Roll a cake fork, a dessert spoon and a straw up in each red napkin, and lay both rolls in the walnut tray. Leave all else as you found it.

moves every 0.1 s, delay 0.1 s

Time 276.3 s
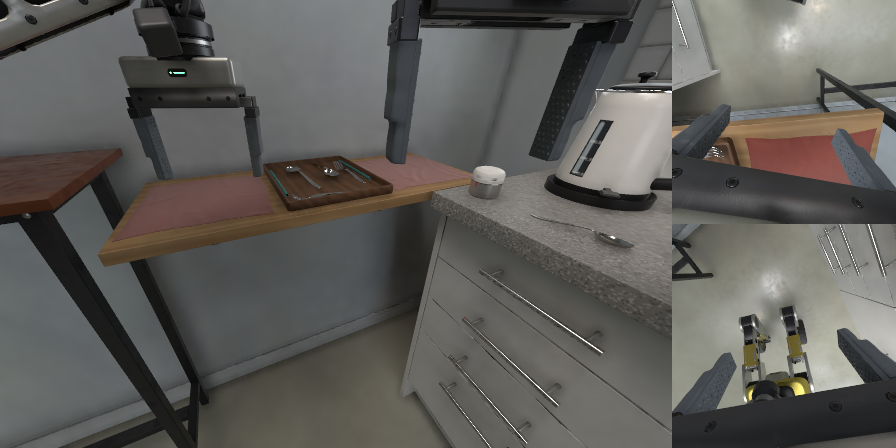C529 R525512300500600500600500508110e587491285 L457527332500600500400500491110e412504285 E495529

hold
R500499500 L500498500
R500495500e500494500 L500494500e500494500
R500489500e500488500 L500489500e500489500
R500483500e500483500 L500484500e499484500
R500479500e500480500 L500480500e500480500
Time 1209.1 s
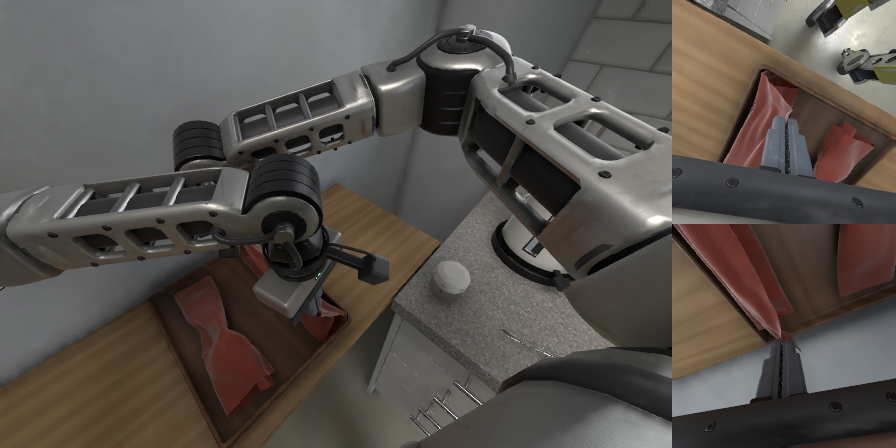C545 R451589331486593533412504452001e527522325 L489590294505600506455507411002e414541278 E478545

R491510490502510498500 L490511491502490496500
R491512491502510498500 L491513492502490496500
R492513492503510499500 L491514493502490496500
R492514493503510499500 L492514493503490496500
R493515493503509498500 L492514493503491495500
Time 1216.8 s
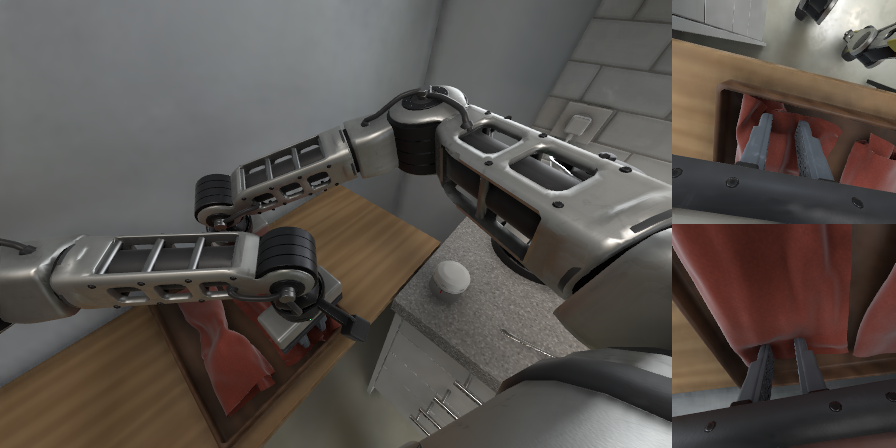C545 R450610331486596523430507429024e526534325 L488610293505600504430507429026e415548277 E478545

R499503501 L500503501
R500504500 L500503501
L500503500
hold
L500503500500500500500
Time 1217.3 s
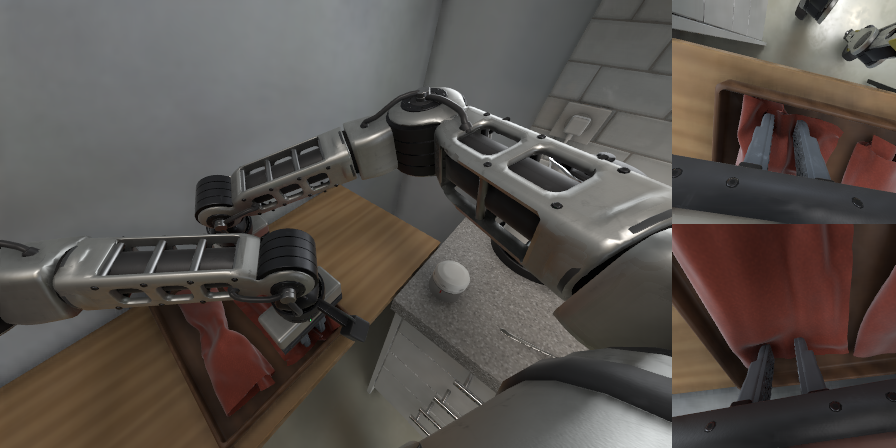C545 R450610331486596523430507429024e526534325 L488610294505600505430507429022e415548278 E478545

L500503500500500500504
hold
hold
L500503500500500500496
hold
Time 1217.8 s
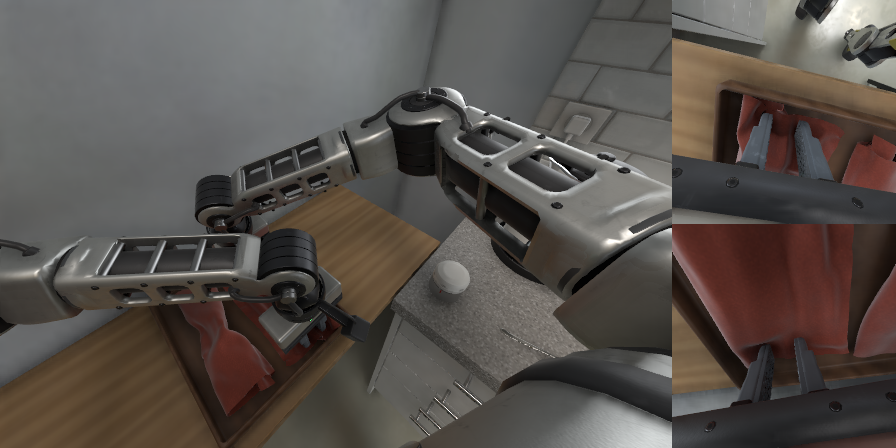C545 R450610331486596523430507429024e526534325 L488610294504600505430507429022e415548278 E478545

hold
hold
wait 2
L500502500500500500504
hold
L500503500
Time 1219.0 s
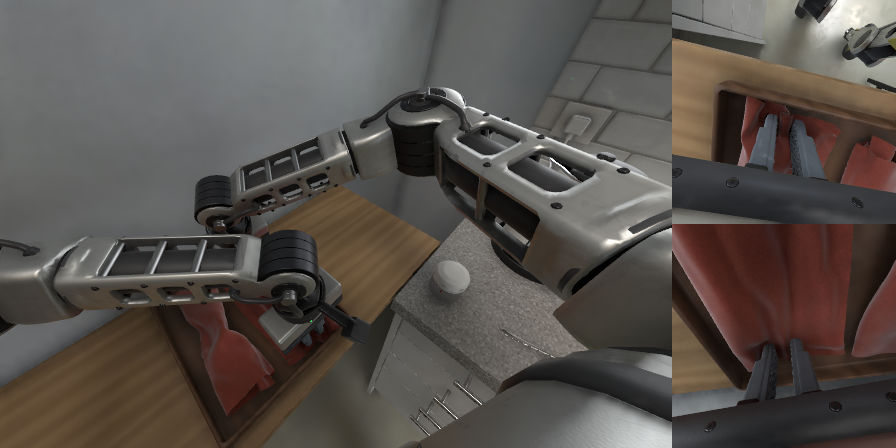C545 R449610331486596523430507429016e525534325 L488610293504600505430507429016e415548278 E478545

R499504498
R499504498500500500497 L498503499500500500497
R498504498 L498503499
R498504498500500499497 L498503499499500500497
L498503498
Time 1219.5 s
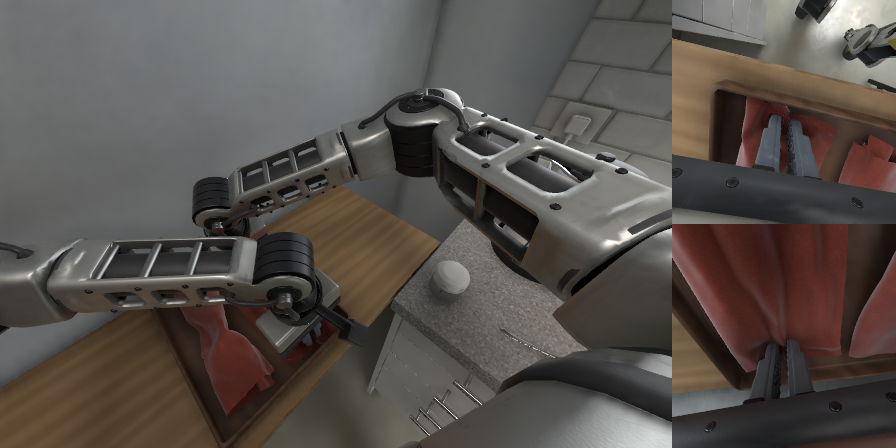C545 R449610330485596523430507429005e524535324 L488610293505600505430507429004e414548277 E478545

R499504499 L498503499
R499504498 L498503498500499501504
R498504498 L497503498500499501495
R498504498 L497503498500500500500
R499504498
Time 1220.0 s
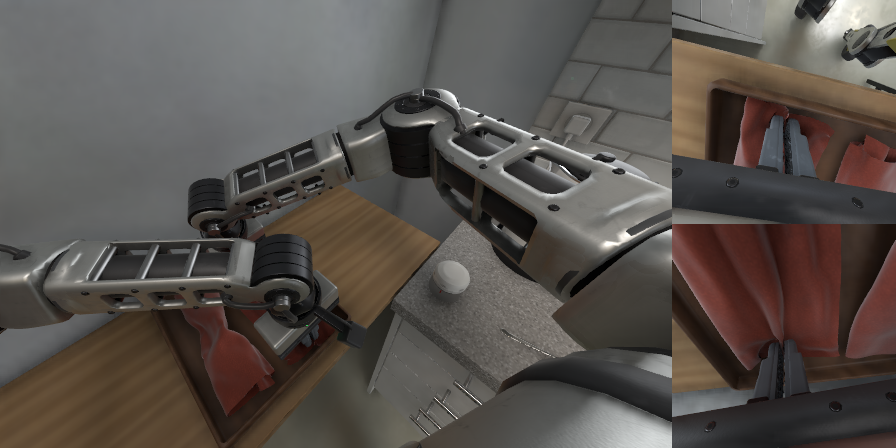C545 R448610330486596524430508429004e523535324 L487610292505600505431507428002e413548277 E478545

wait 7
L499504500
hold
hold
hold
hold
hold
hold
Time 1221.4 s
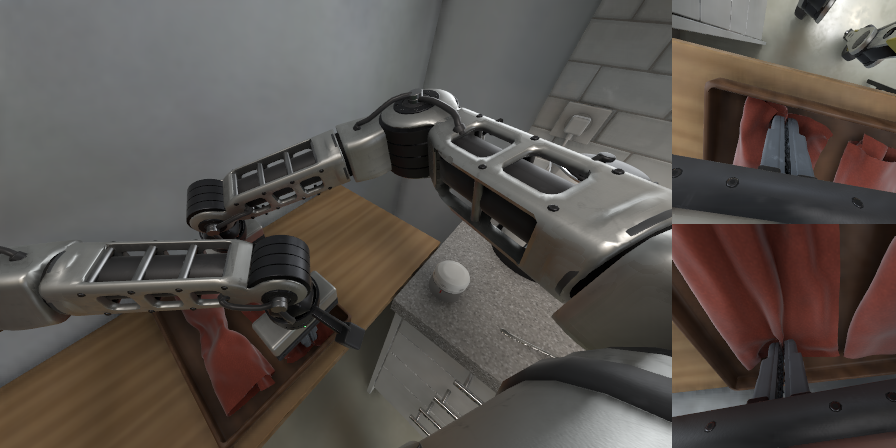C545 R448610330486596524430508429004e524535324 L487610292505600505431507428002e413548277 E478545

hold
hold
hold
R500500501500500500500
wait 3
R500502500500500500504
hold
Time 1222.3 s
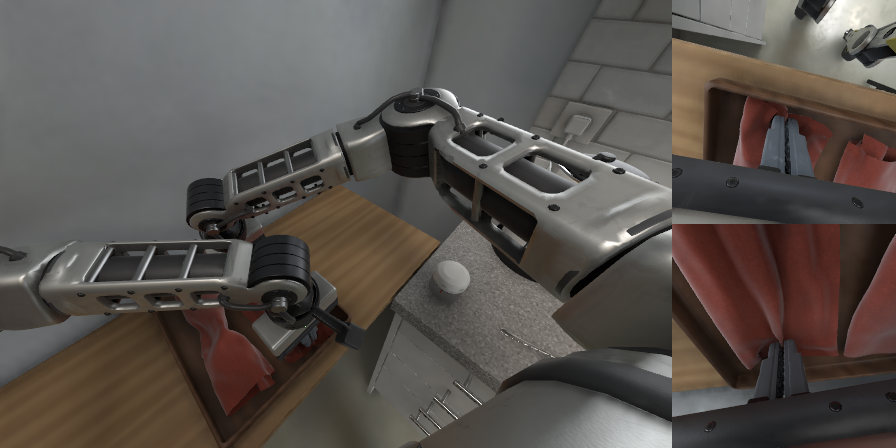C545 R448610330486596524430508429005e524534324 L487610292505600505431507428002e413548277 E478545

hold
R499501500500500500495
hold
R500501500
hold
hold
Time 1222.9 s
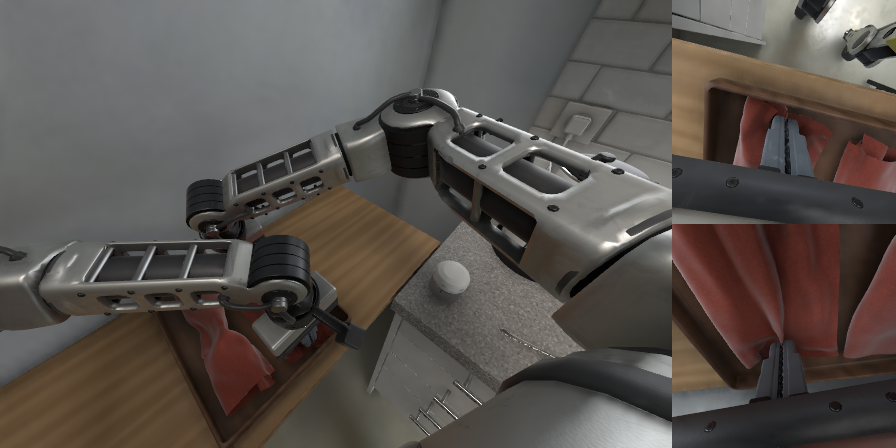C545 R448610330486596524430508429002e524534324 L487610292505600505431507428002e413548277 E478545

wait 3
R500501500499500500500 L499502499
R499501499498499500500 L499501499
R499500499 L499499500
R499497498499500500500 L499496499
R499495498 L498495499
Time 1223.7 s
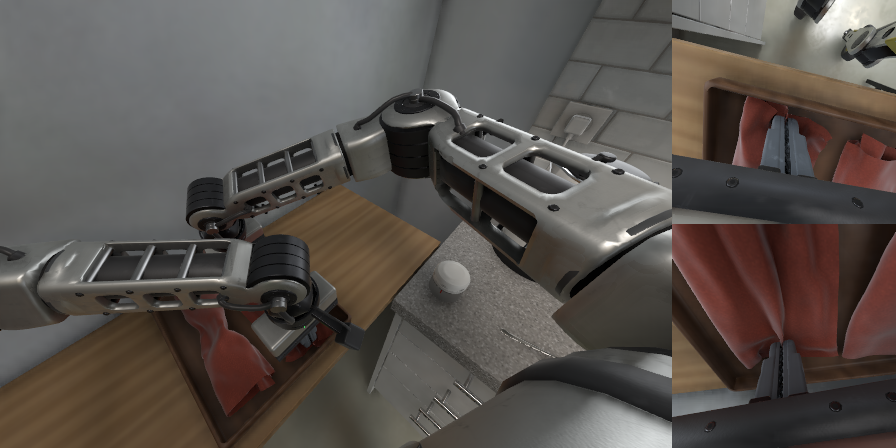C545 R448609329486597522431507428002e524534324 L487610291505600505431507428002e413548276 E478545

R498495498499500500500 L498495499500501501500
R498496498 L498495498
R498496498 L498496497
R497497497 L497498496
R496497496 L497499496
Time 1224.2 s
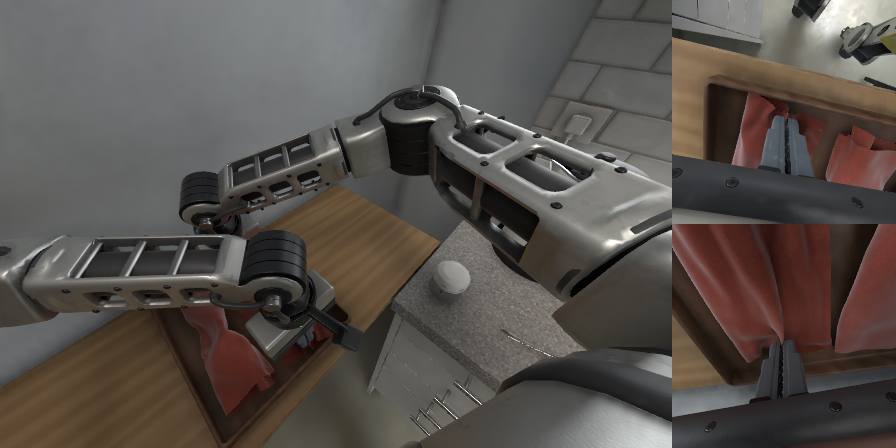C545 R447607328486597521431506428002e523533324 L485607290504600505430506429002e412546276 E478545

R497498497 L497499497
R498499498
L499500499
hold
hold
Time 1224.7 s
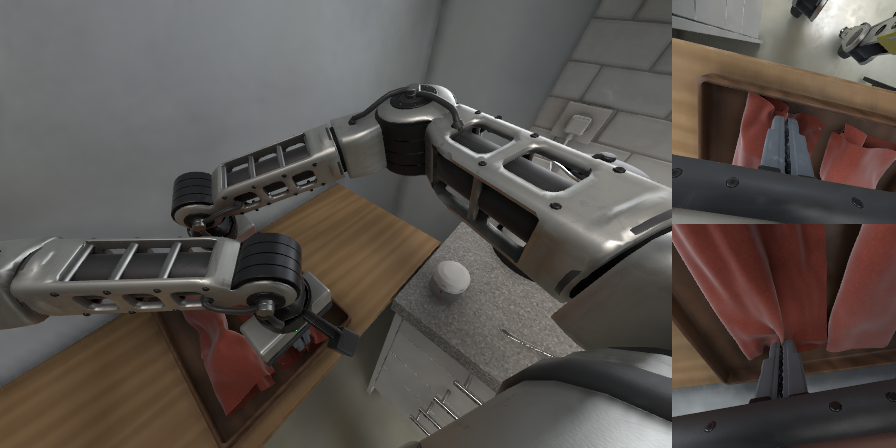C545 R446606327486597521431506428002e522533323 L484607289504600505430506429002e411546276 E478545

hold
hold
R499500500 L499500500
R498499499 L498499500499499500500
R497498498500500501500 L498497498
R497497498 L498496497
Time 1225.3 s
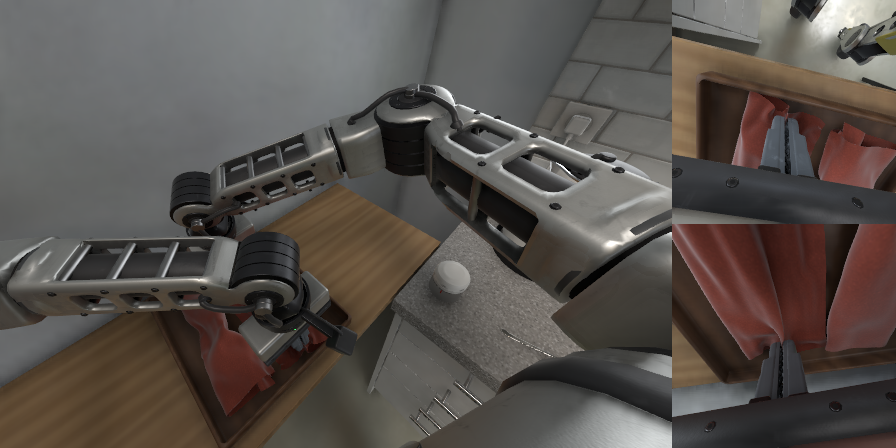C545 R445606326486597521431506428002e522533323 L484606289504600504431506428002e410546275 E478545

R496496497500500501500 L497496497499500501500
R495495496 L496496497
R496496497499500501500 L496496497
R497497498 L496496497499500501500
R498497499500500501500 L497497498
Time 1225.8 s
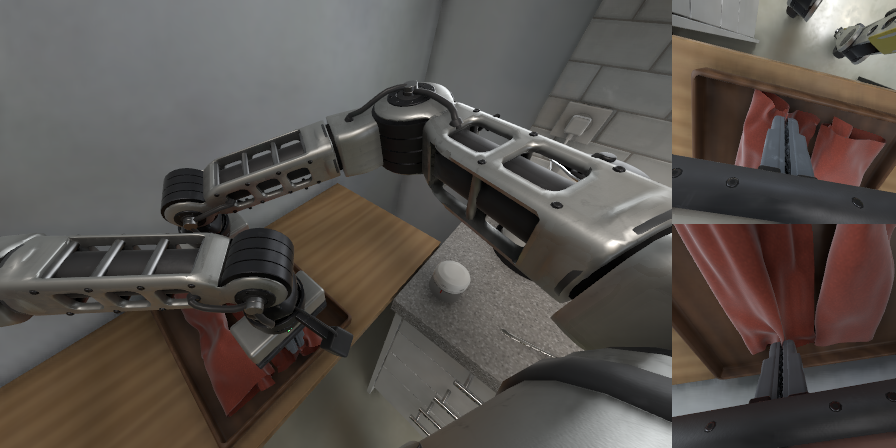C545 R443604325484597521430504428002e521532323 L482604287503600503430504428002e409545275 E478545

R498498499 L499498499
hold
R499500500
hold
hold
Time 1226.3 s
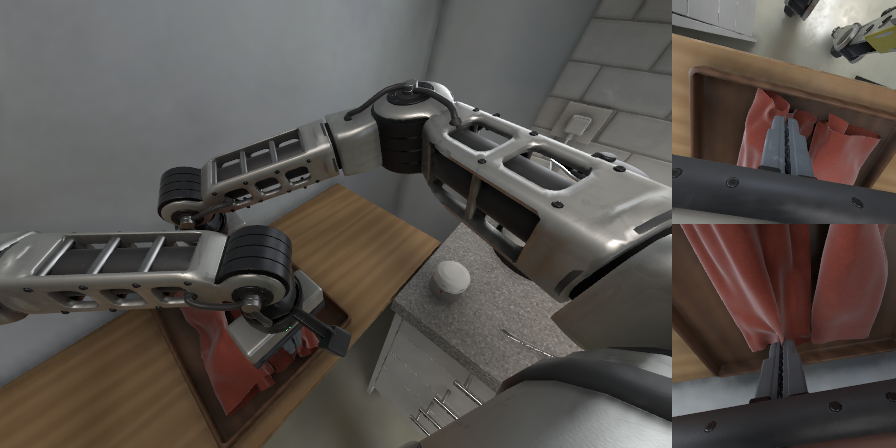C545 R442603325484596521430504428002e521532323 L482604287502600502431503428002e409544275 E478545

hold
R500498500499500501500 L500499500
R500497501 L500498500499500501500
R501496501498501502500 L501496501498500502500
R501495501498501502500 L501494501497500502500
R501494502497500503500 L502493501497501502500
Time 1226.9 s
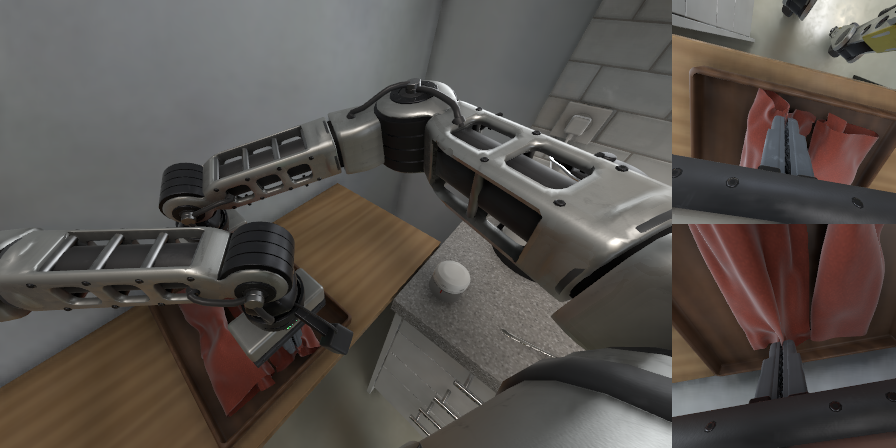C545 R443602325482597519430501429002e522532323 L482602287500600500430501428002e410543276 E478545

R501493502497500503500 L503494502497501503500
R502494502497500503500 L503495502497500503500
R503495503497500503500 L503496502497500503500
R504496504496500503500 L503496503497500503500
R505496504497500503500 L505496504497500503500
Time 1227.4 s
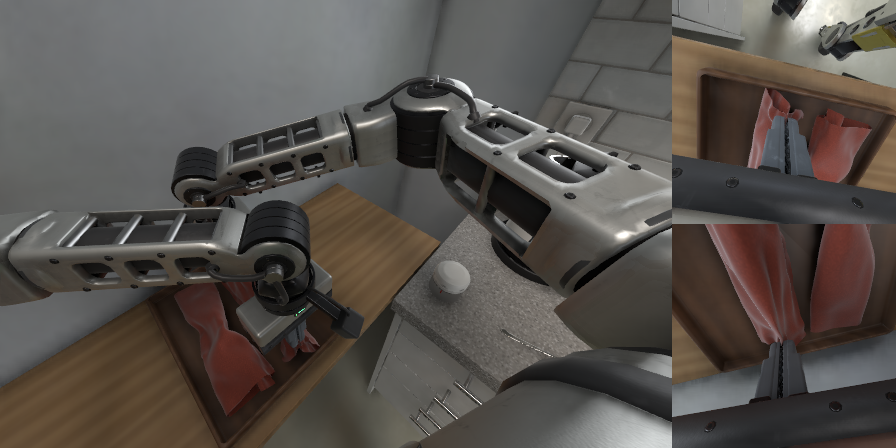C545 R444599326477596513430493429002e528532325 L483600288495600495430493429002e415541279 E478545

R504496504497500503500 L505496505497500503500
R504497504497500503500 L504497504498500503500
R503498503498500502500 L503498503499500502500
R502499502499500501500 L502499502499500501500
hold
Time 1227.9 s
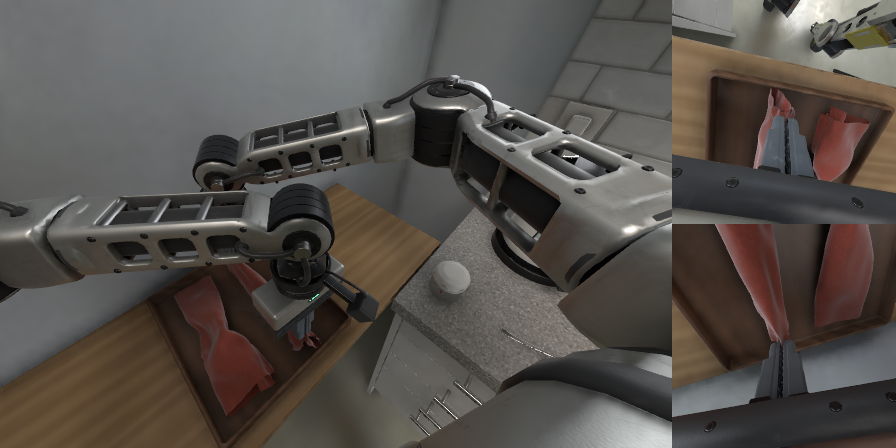C545 R446597328472596509430486429002e532532326 L485598290490599491431487429002e420540281 E478545

hold
hold
hold
hold
hold
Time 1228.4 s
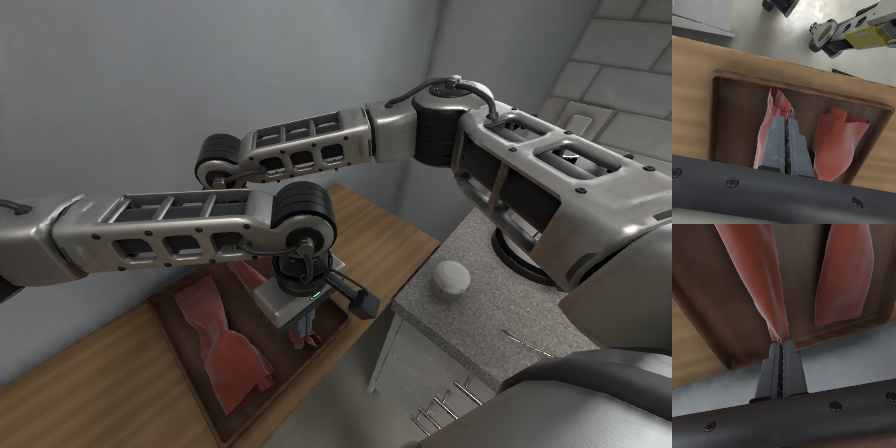C545 R446597328472596508430486429002e532532326 L485598290490599490431486429002e420540281 E478545

R500500501500500501500 L500500502499500501500
R500501503500500502500 L500500503
R501501505501500503500 L500501505498500502500
R501501506501501504500 L501501507497500503500
R503502507500501505500 L503502507497500503500
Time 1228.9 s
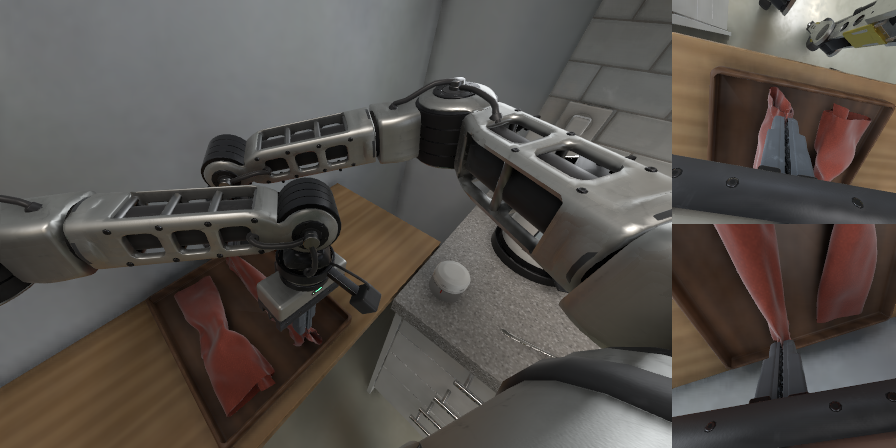C545 R446598330468594510431484430002e535533327 L485598293488598487431482430002e422540282 E478545

R505503507499500505500 L504504506497500503500
R505504507498500505500 L505505506496500503500
R505505507497500505500 L505504506496500504500
R505505507497500504500 L505503506497500504500
R505504506497501504500 L505503505497500503500
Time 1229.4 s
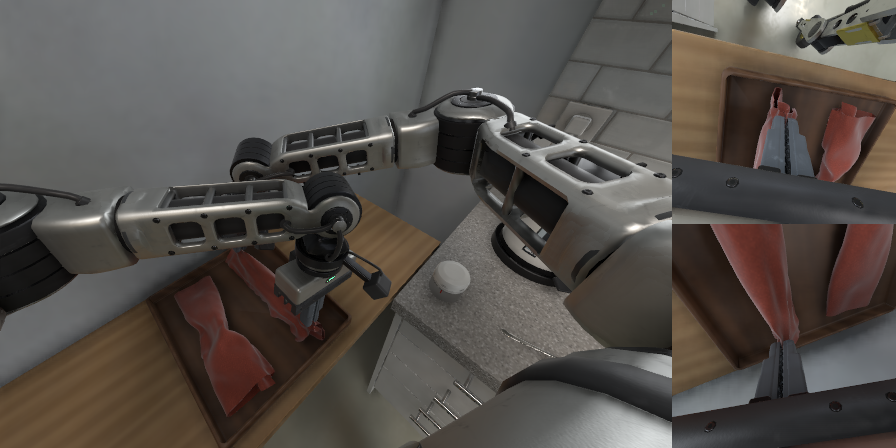C545 R449600334460592506432475431002e542537328 L488600296481596481433473431002e430541284 E478545

R505504504496500504500 L504503505497500503500
R505505504496500504500 L503503504497500504500
R505505505496500504500 L504504504497500504500
R504503505496500504500 L503505503496500503500
R504503503496500504500 L503505503496500503500
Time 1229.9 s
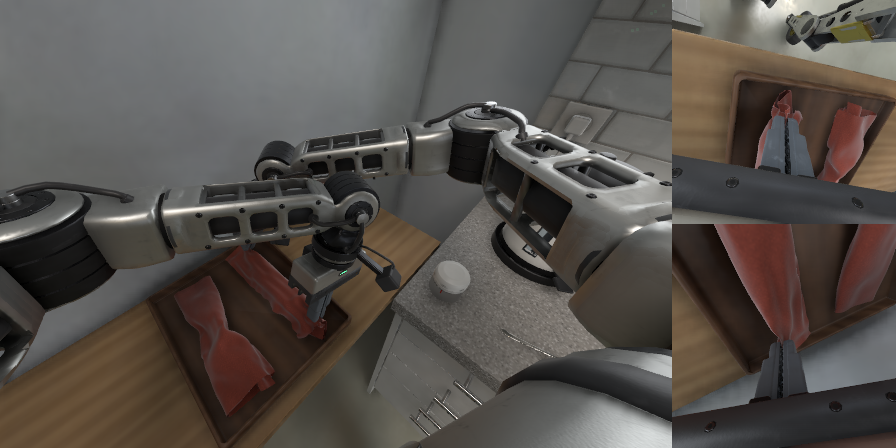C545 R451602336454589499434465433002e547541328 L490602298475593474435464433002e437542285 E478545

R504504503496500504500 L504505503497500503500
R504505503496500503500 L504505503497500504500
R504505504497500503500 L503504503497501504500
R503505504497500504500 L502504503497501503500
R503505503497500504500 L502505503497500503500
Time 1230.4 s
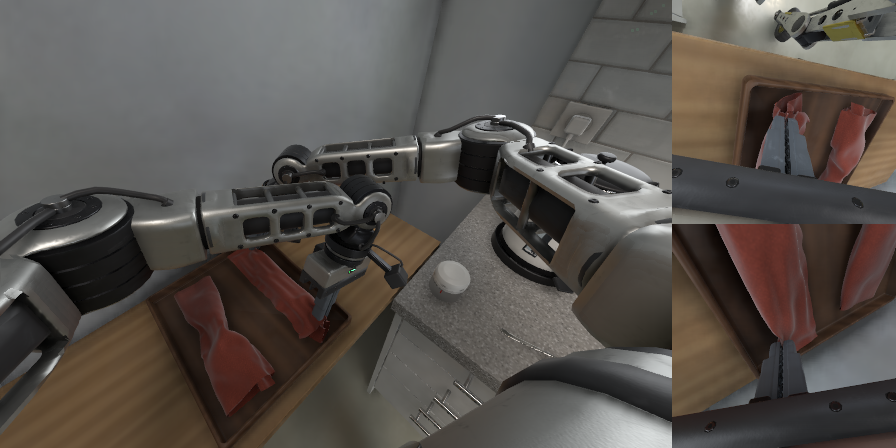C545 R454605338448585493437456436002e552545327 L492605300469590469437456436002e445543285 E478545

R502503502497500502500 L502504502
R501502502498500501500 L502503501499500501500
L500501501
hold
R500500500 L500500500
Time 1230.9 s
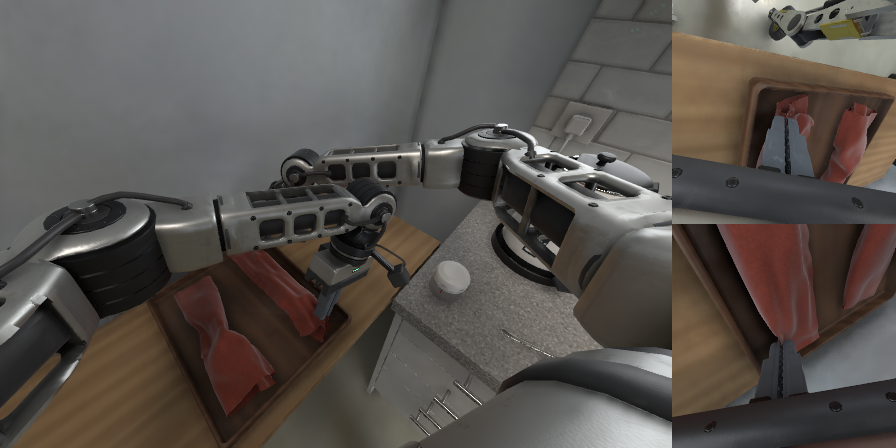C545 R454606339446584491438453437002e553547327 L492606301467588467438453437002e448544285 E478545

hold
L500500500499500500500
R501501501 L501501501
R501501501500500501500 L503502502499500501500
R501502501499500501500 L504502502
R501502501 L504501502
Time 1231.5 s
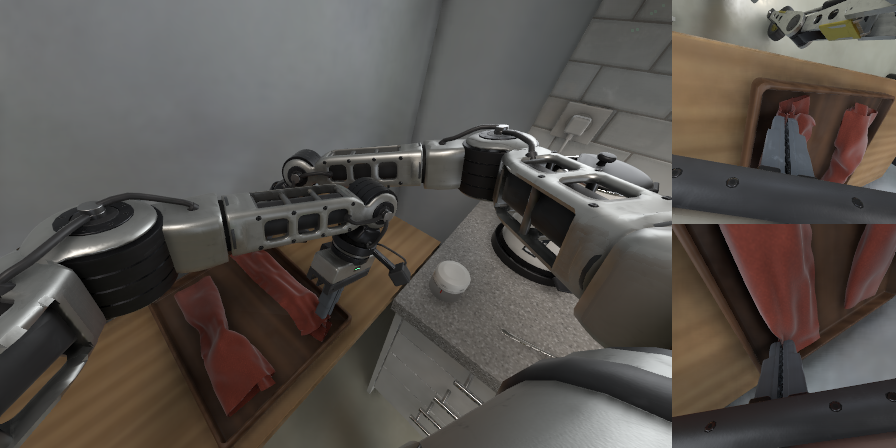C545 R455606339445583491439452437002e553547326 L493607301466588465439452438002e450545285 E478545

R501502501 L503501502
R501502501500500501514 L503502501499500501514
R501501500500500501510 L502502500499499501510
hold
R500500500
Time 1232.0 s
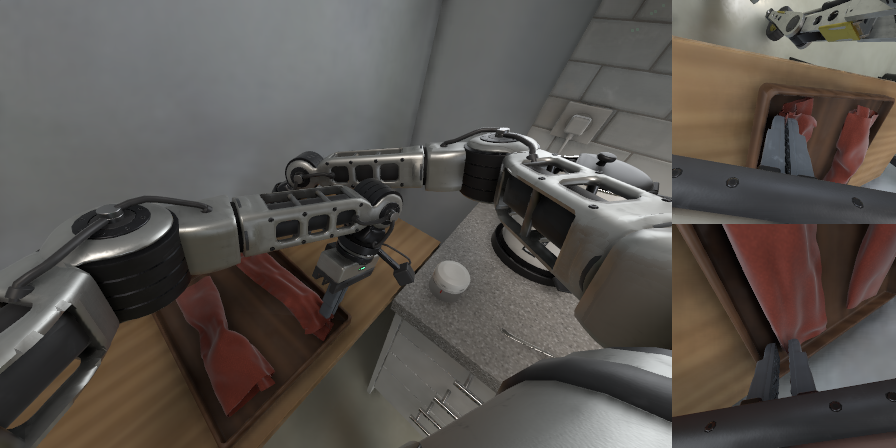C545 R455607340444583490439451437012e554548326 L494608302466587464440450438005e452545285 E478545

hold
hold
hold
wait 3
R502496501500500499500 L501495501501501499500
R504490502501500498504 L502490503503501498504
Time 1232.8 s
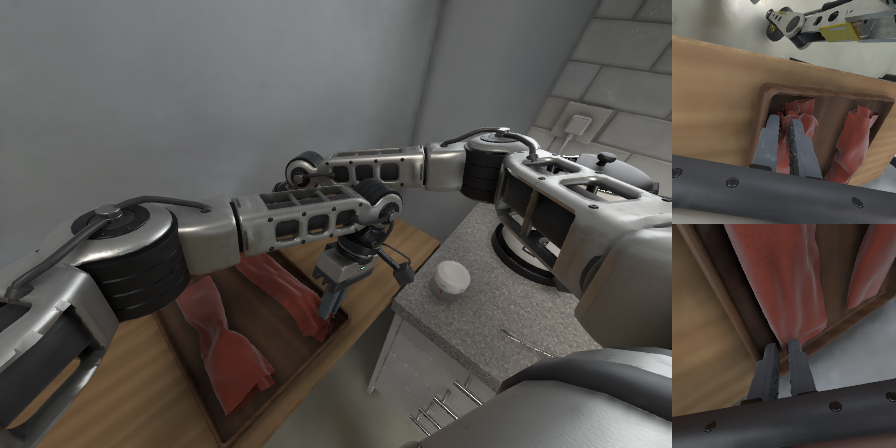C545 R455606340445583490439452437012e554547326 L494607302466587465439451438012e452545285 E478545

R503484503503500496500 L502484503504500496500
R501481503505500495503 L501481501506500494500
R498479499507500493500 L499478497507500493500e477481503
R495480495508500492504 L496479493508500492504e472476502
R491483490509500492500 L493483489508500492500
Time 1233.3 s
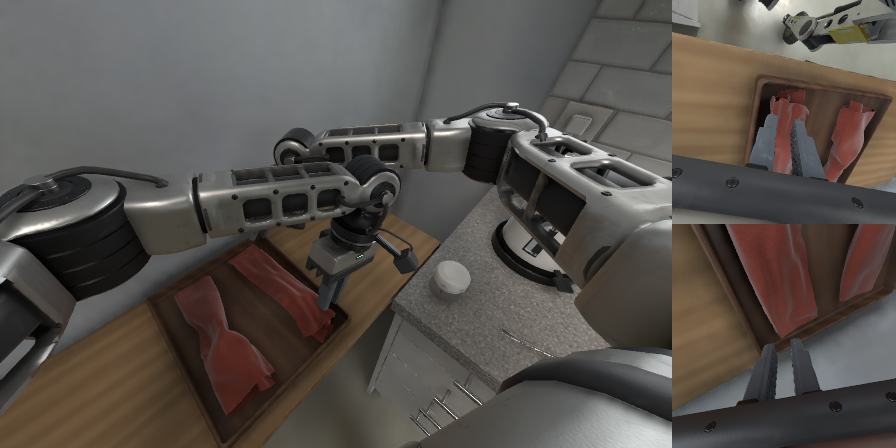C545 R455596340454589499434465433021e551538328 L494596301476594476434466433020e441535286 E478545

R489487486509500491500 L491488486508500492500
R486492485508500492500e473479500 L488492484508500492500
R484496484507500492503e472485498 L485495481507500492503
R483497483507500493500e469490496 L484498480506500493500
R482498483506500494500 L486499481505500494500
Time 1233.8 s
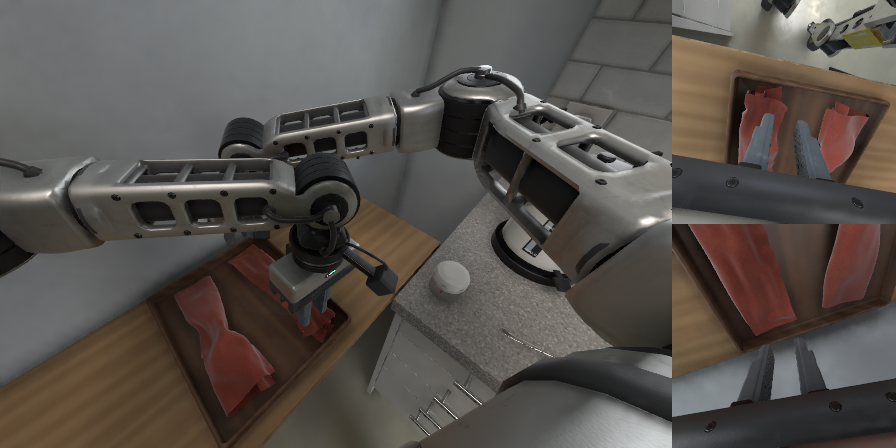C545 R448592331468594513431486429024e537530327 L487592292490599491431487429023e422532282 E478545

R485499486505500496500 L489499484504500496500
R490500489503500497500 L492499488503500497500
R495500494 L496499494
hold
R500500500
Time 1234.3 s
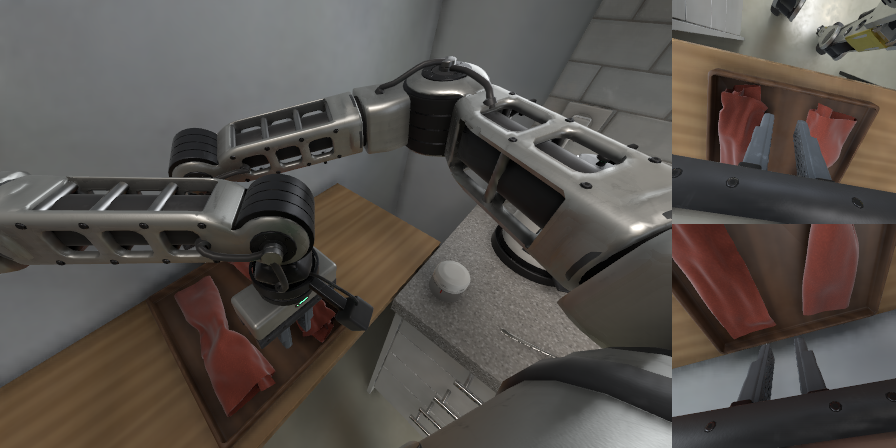C545 R443592327472594518430493429024e529528325 L484592287495600496430494429023e415532280 E478545

hold
L499500500
L495500498500502500500
L490500495500505500500
L483499492500508500500
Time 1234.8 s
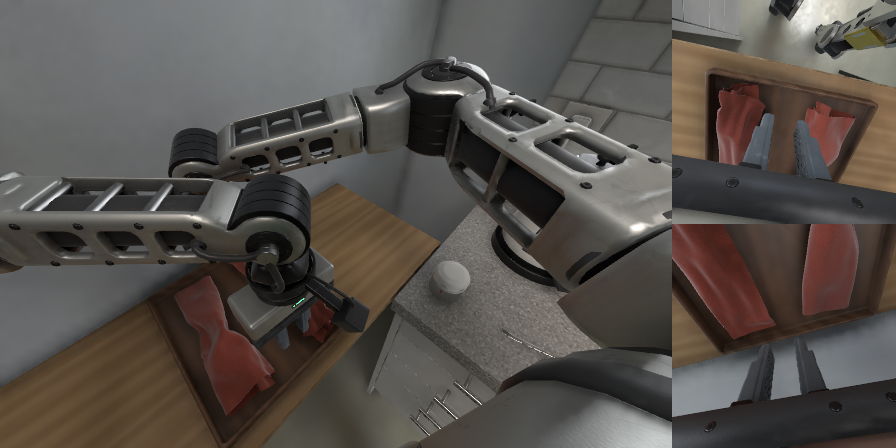C545 R443592326472594518430493429024e529528325 L482592286495600496428493431023e413532278 E478545

L476498491500511499500
L471499491499513499500
R500500500 L469499491499514499500
L469498491500514499500
L470498492500514500500
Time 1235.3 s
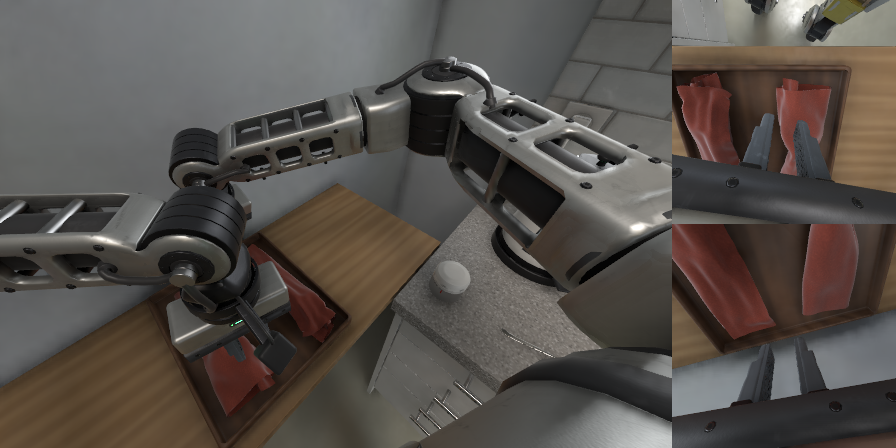C545 R443592326472594518430493429024e529528325 L466591281496600496413495451023e398532268 E478545

L472500494501514500500
L473501496502515500500
L473502497503515500500
L472502498503514500500
L472503500503514499500
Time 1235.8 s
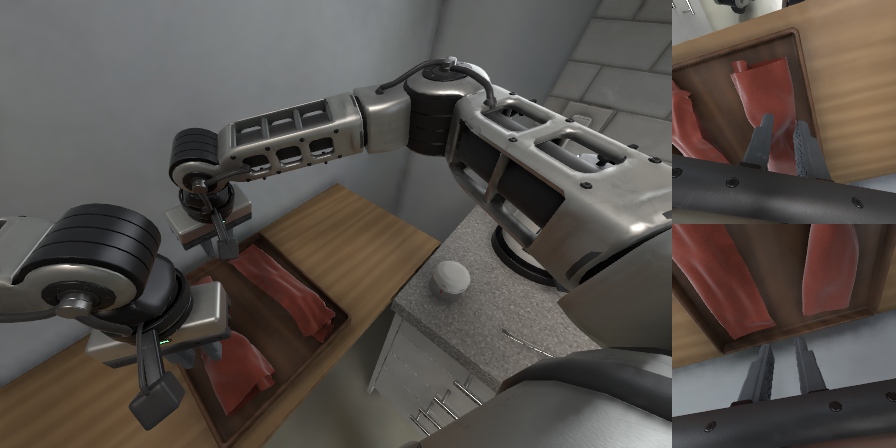C545 R443592326472594518430493429024e529528325 L451591278497600502403497476023e385531254 E478545

L473503501503514499500
L474503502504514500500
L475504503504514500500
L475504504504514499500
L475504504504514499500
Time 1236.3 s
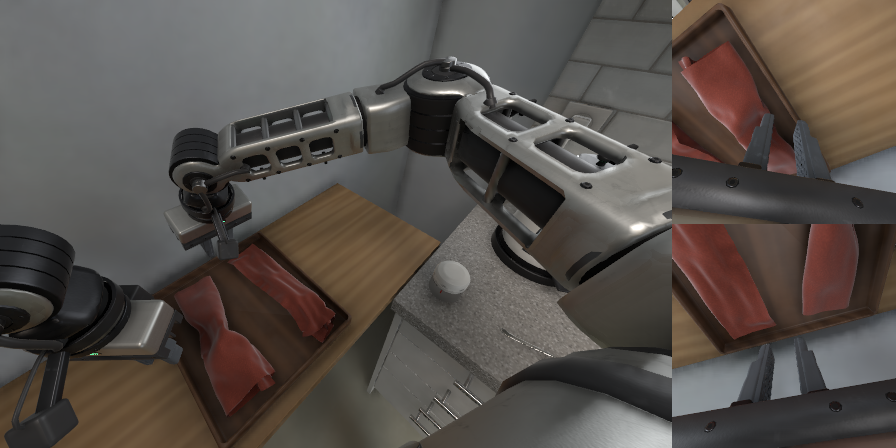C545 R443592326472594518430493429024e529528325 L437593280500600509400500503023e376532236 E478545

L477505502503514500500
L480506501503514500500
L481507501504514499500
L482508501505514499500
L484512500505514498500
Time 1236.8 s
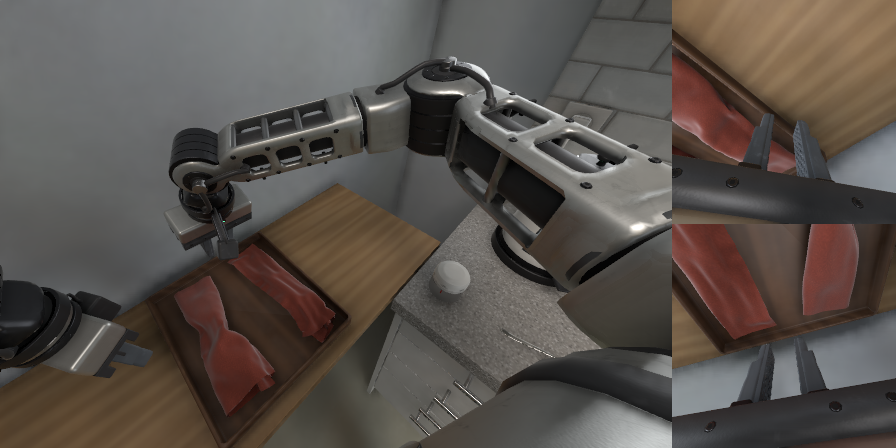C545 R443592326472594518430493429024e529528326 L426597281505599516404500529023e372533221 E478545

L486517500506513498500
L487520500506512498500
L490520499505510498500
L493516500504508498500
L496511500502505499500
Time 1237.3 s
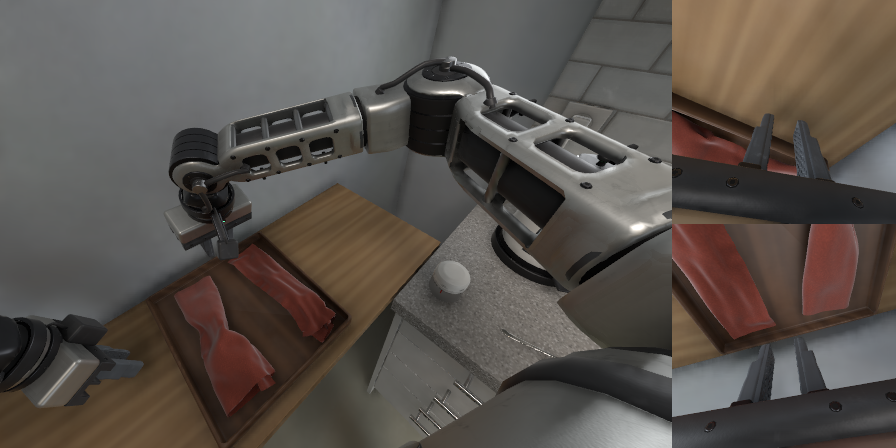C545 R443592326472594518430493429024e529528326 L419607280513596524412500548023e372536210 E478545

L498506500501503500500
hold
hold
hold
R504500499500498499500
R508500497500495499500
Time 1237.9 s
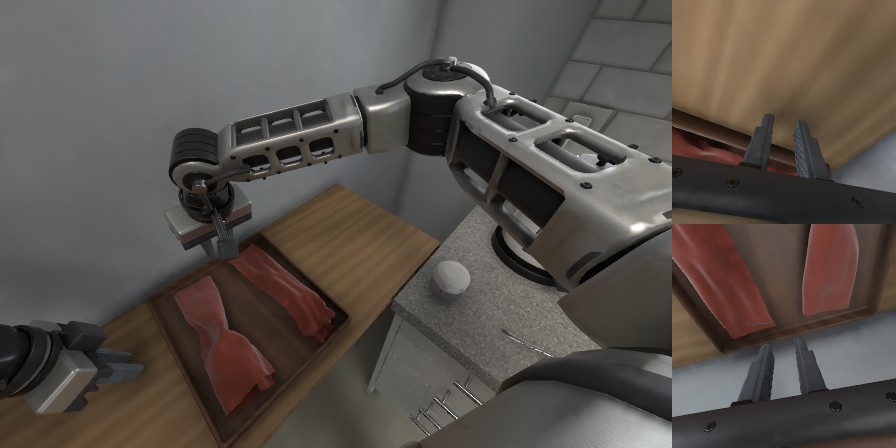C545 R443592326472594518430493429024e529528326 L419608280514596524414499551023e372536210 E478545

R514499495500491498500
R519498493499488497500
R522497491499485497500
R523497489499483497500
R524497488499483497500
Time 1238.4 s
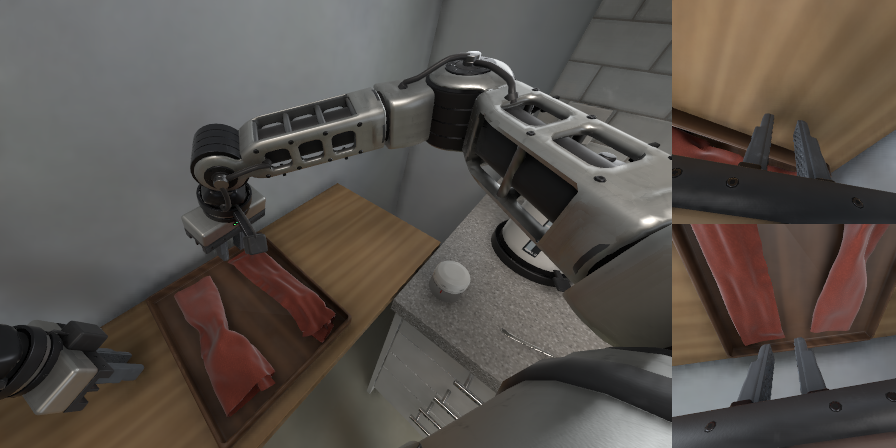C545 R452591323473596511447495415024e539527328 L419608280514596524414500551023e372536210 E478545

R523498488499484496500
R522498488499484496500
R521498488498483496500 L500499500
R520499488498483496500 L500496501500498500500
R518500488499483497500 L499493502500496500500
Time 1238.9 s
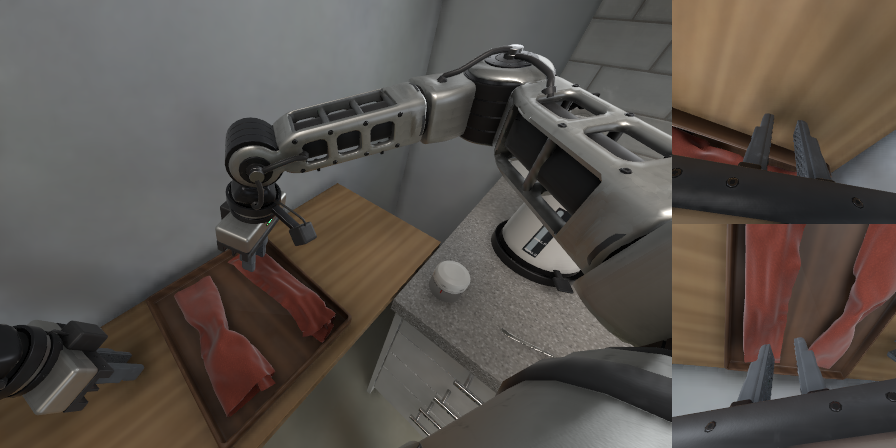C545 R464589316478597501476495403024e548526328 L419608280514596524414500550023e372536210 E478545

R516500487500483497500 L499486502500495500500
R514500486501483497500 L499481502500493500500
R514500486501484498500e505494499 L499480502500491499500
R514500486501484498500e506496499 L499482502500490499500e501492500
R514500485501483499500e506498499 L499487502500490500500
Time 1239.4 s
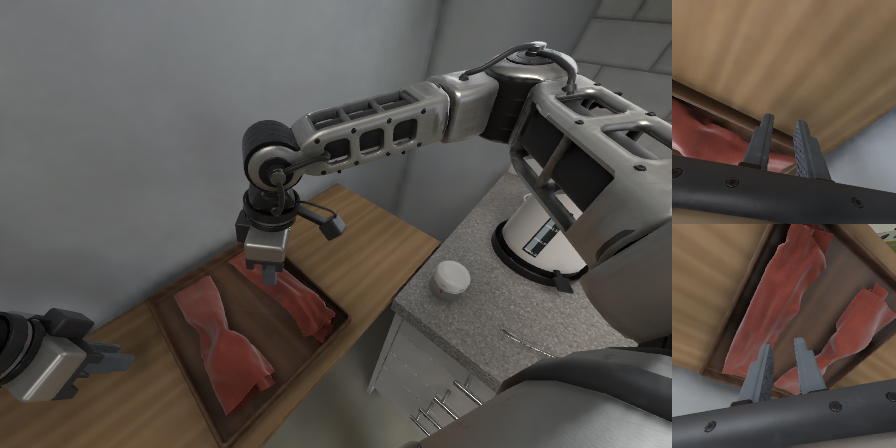C545 R473589309483598496508497400024e552524328 L418599282511596526408500538023e372533209 E478545

R514500485502483499500e505498499 L500493503500490500500
R513500485502483498500 L499496503500490500500
R512500484502483498500 L498496503501490500500
R512501484501483499500 L498497502501489500500
R512501486501483499500 L499498501501490500500
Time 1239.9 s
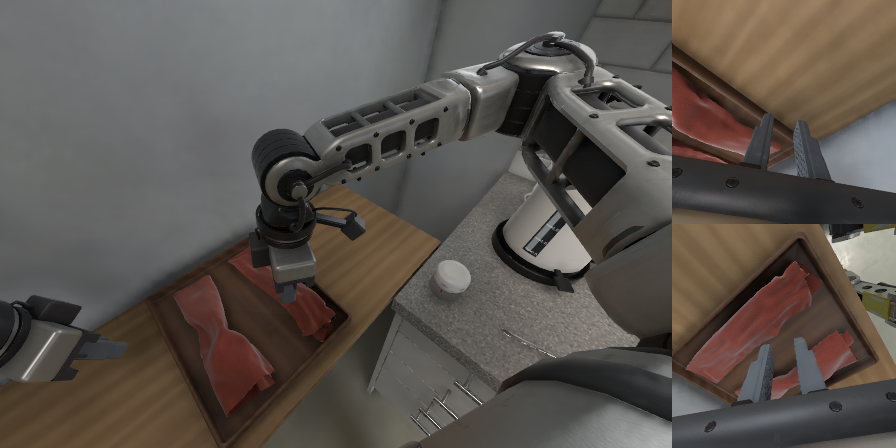C545 R480589300487599495539500408024e554523328 L418595283506596528402500520023e372532210 E478545

R510501486502483498500 L499498502501490500500
R508500486502483498500 L499498502501490500500
R507500488502483499500 L499498502501490500500
R507500490501484499500 L499498502501490500500
R505500491501484498500 L499498503501490501500
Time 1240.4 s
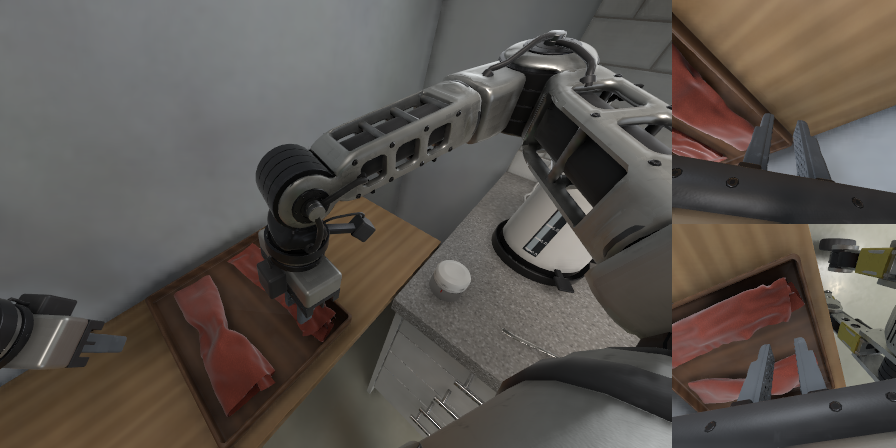C545 R485589293491599494567502425024e554523328 L417594284500595531400500500023e372533212 E478545

R503499492502483498500 L498498502501490500500
R501500495502483499500 L498499502501490500500
R500500496502483500500 L498499502501490500500
R499501496502483501500e495496500 L498499502501490500500
R498501495502483501500 L498499503501490500500
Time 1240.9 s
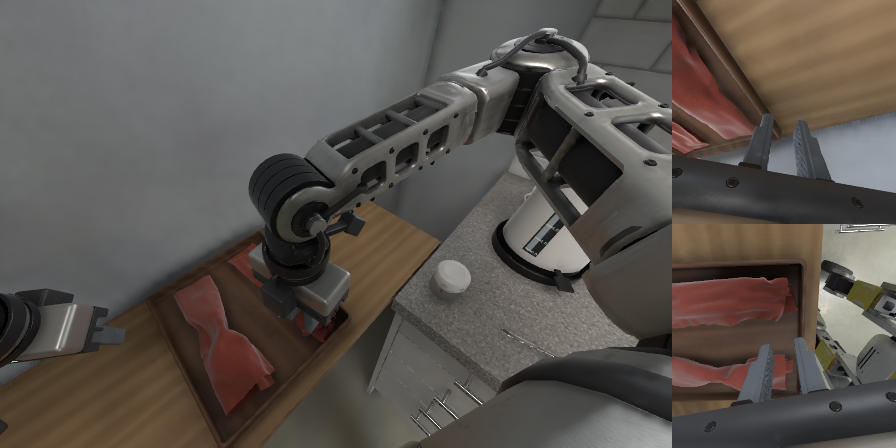C545 R486589290495600496587503451024e550522328 L416593285494595532402500481023e372533214 E478545

R497501495502483500500 L498500503500490500500
R497501496502483500500 L498500504500490500500
R496501496502483501500 L498500505501490500500
R497501495502483501500 L498500504501489500500
R496502495502484501500 L499500505501489501500
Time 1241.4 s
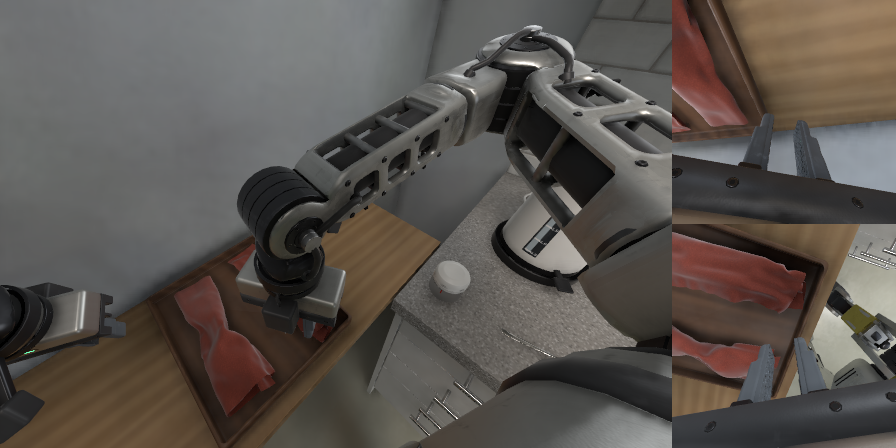C545 R484590287494600498598505481024e546522328 L415593287488594531407500462023e372534219 E478545

R495502496502484501500 L500500506501490501500
R495503495502483501500 L500500509500490501500
R496503494502483501500 L501500512499490501500e504496523
R497503495502483500500 L503500517499490501500e505496527
R496503496502483500500 L503499521500490501500e507499528
